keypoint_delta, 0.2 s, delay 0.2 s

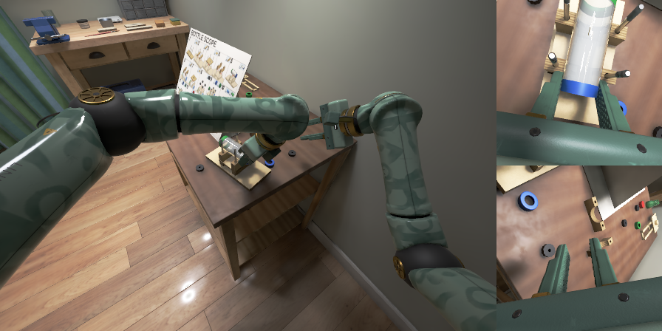R 162 334 436, -58 61 54, -23 -76 61, 26. L 0 384 379, -36 87 33, 68 0 74, 40. Base. Head 3 48. Camera 1218, 0 74 67, 100 0 0

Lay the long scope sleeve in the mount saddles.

R500500500 L500509500509500508493500491 B500500500
